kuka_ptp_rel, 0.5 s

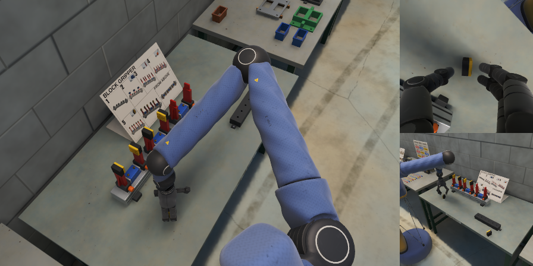R joints 105 33 -124 126 -63 -5 40, 576 -149 79, 0 -1 -100, -75 66 -1, 53, tips 0 -39 176, 15 37 178, -15 37 178. Torso joints 730. Base. Camera 107 147 1379, 41 -40 -82, -70 -71 0

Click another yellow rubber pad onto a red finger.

PTP_REL {A1 -3.20, A2 -0.19, A3 -0.70, A4 -1.33, A5 1.29, A6 -3.16, A7 -1.22}
GRIP(39.3)
SET_thumb({thumb_x 0.0, thumb_y 8.4, thumb_z 0.0})
SET_index({index_x 0.0, index_y -8.2, index_z 0.0})
SET_middle({middle_x 0.0, middle_y -6.5, middle_z 0.1})
